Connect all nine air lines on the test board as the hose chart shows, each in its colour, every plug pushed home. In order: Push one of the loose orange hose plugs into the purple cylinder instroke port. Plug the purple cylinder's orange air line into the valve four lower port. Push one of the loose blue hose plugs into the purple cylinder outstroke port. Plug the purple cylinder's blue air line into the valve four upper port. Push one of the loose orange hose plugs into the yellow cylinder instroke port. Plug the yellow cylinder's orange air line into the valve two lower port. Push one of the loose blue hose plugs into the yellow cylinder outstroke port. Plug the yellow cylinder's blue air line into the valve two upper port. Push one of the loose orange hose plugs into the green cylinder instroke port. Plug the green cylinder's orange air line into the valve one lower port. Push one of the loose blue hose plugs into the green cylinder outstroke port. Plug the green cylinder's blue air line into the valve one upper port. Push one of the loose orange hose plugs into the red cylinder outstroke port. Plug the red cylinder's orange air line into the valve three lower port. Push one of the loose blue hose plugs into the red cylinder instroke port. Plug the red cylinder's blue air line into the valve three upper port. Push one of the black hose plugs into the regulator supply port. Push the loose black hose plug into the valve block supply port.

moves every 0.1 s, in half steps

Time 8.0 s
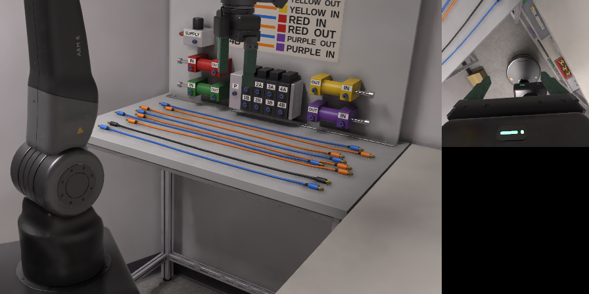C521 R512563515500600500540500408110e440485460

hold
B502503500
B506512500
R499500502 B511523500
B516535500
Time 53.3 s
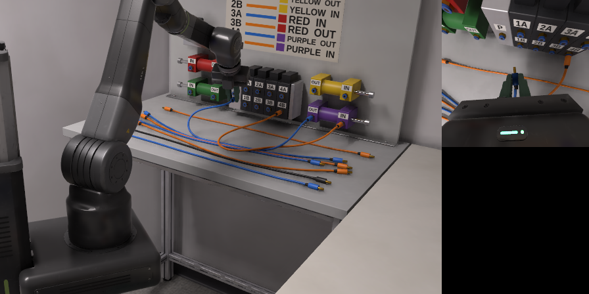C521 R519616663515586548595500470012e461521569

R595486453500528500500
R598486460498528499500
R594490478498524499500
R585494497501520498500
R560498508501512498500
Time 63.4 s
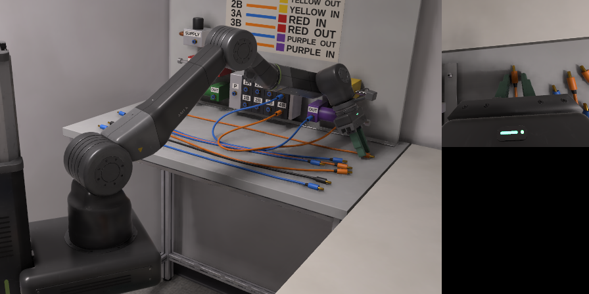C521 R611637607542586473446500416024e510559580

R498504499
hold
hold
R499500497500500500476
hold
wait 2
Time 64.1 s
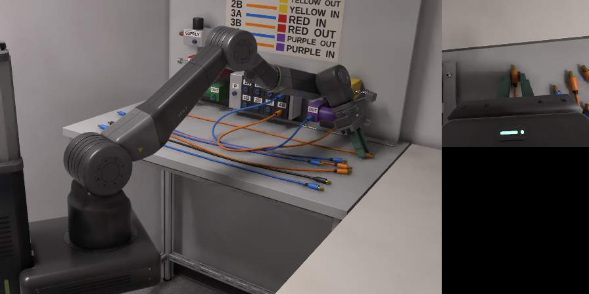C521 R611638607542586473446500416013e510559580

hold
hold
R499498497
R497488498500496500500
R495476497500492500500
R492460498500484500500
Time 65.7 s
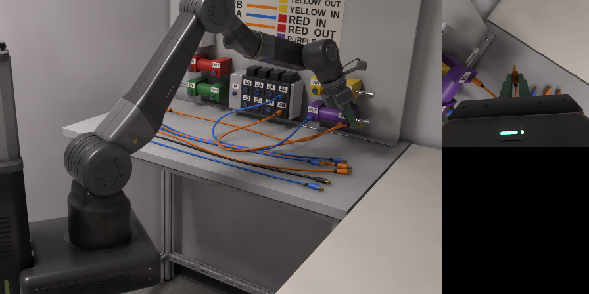C521 R601616610550586508515500401012e495534566

R472474512500462500500
R471474513500462500500
R475474515500462500500
R476476516500462500500
R477476519499462502500
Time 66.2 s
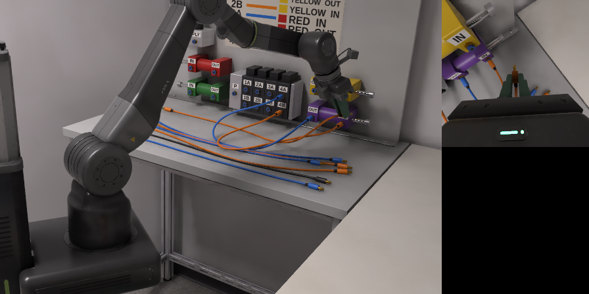C521 R594610614544586525549500413012e490529561

R480476523501462503500
R483476525502462501500
R488480528500462500500
R493480531500462500500
R500484535500466500500
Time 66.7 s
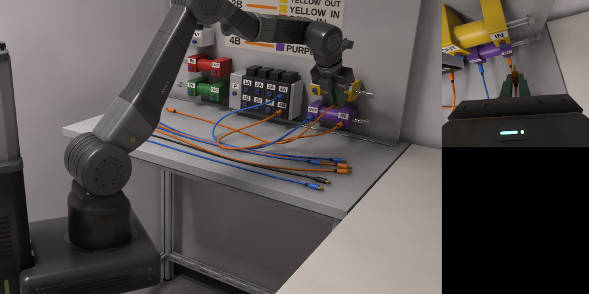C521 R591604622532586538576500435012e491529560

R506488538500470500500
R508494535500478500500
R509494524502488501500
R505496512
hold
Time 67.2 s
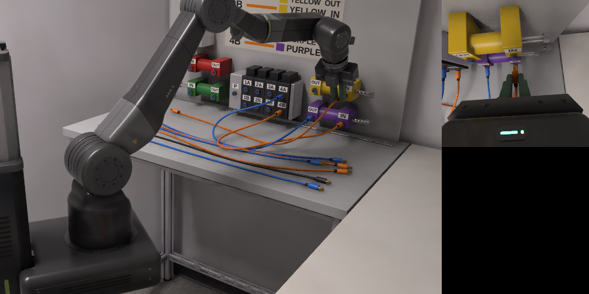C521 R593603629526586543584501446012e496534564

hold
hold
R500498500
R502498504
R506500506
R505500507
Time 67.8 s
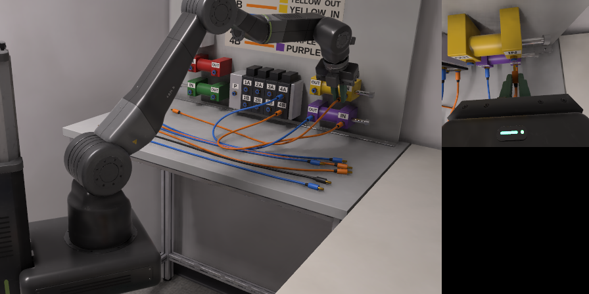C521 R594604630526587543584501446012e496534565

R505498507
R505496507
R505498507
R504498509
R504498509
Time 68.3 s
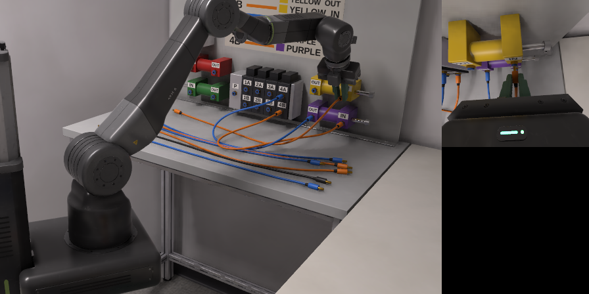C521 R596603633526586543584501446012e498537566

R507498509
R507498509
R507498511499500497500
R507498511
R508498514
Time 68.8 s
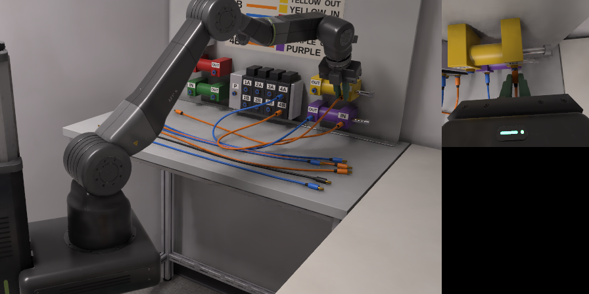C521 R597603635526587542584500446012e499539568

R509498512
hold
hold
R503498502
R501498498504500498514
R499498497503500499512
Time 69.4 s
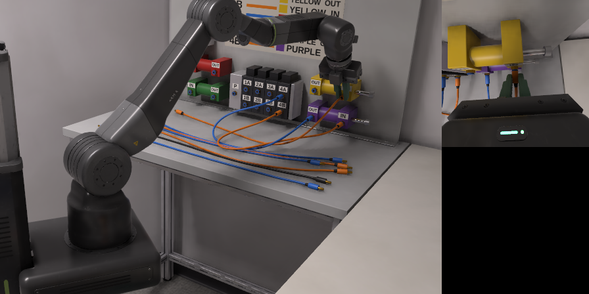C521 R597603635526587542584500446012e500539568

hold
hold
hold
hold
R497496498
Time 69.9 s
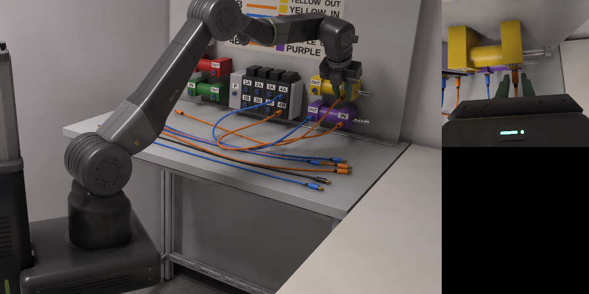C521 R597603635526587543584501446024e500539568

R491488495
R482476492500496500500
R457464494500490500500
R431462499500482500500
R410474512501476498500
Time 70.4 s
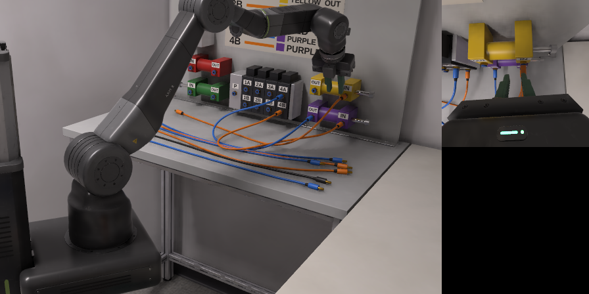C521 R588597634523587544588500453024e493532565

R401490523500472500500
R396502534500470500500
R396506539500470500500
R395506541499470502500
R399508543499468502500
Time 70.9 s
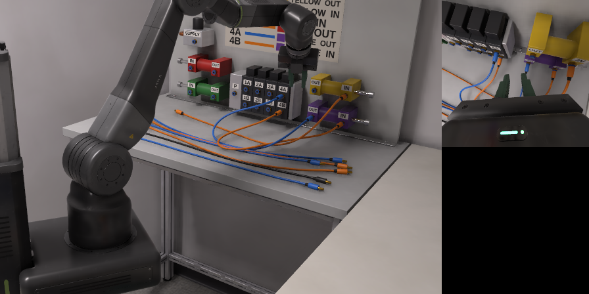C521 R561597643511586549598500478024e480524563

R401512546500468500500
R403516547500470500500
R402518549500470500500
R403520550502470501500
R404522548502470501500
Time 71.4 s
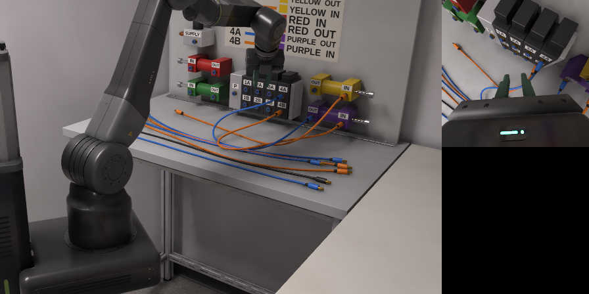C521 R534602657497586550600500507024e472522567

R404520548499470502500
R404520548500470500500
R405520547502470501500
R404522548502468501500
R405522551500468500500
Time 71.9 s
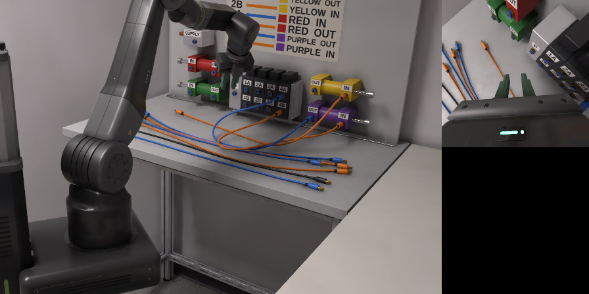C521 R509608671482586547594500535024e466524574

R405524551500470500500
R406524549500470500500
R407526548500470500500
R408524546502470501500
R415528545502472501500
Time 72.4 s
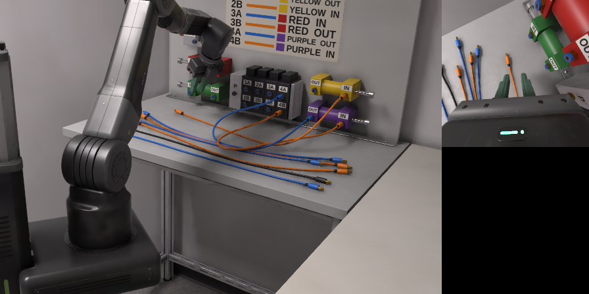C521 R483616685470587540580500560024e460530585

R426530543500476500500
R446528533500484500500
R467518520502490501500
R484508507
hold
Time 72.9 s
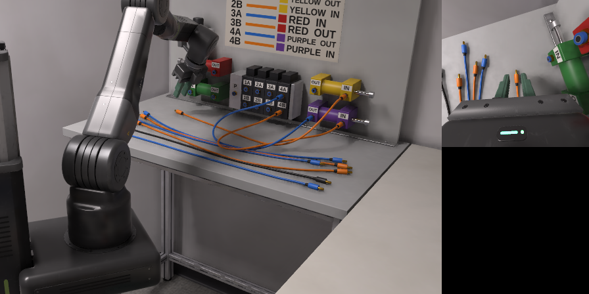C521 R471622693465586536571500571024e456535593

hold
hold
R501516498
R504534498500502500500
R504548498
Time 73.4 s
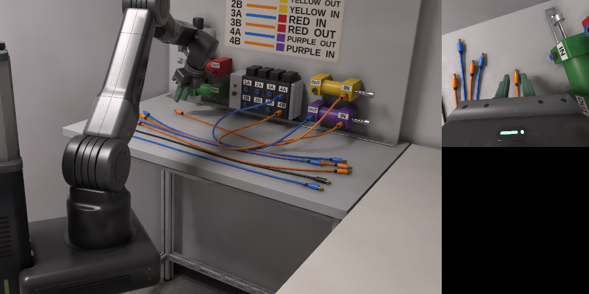C521 R471627693465586536571500570024e457536594

R503552499
R503544499
R501532498
R499518497
R498510499
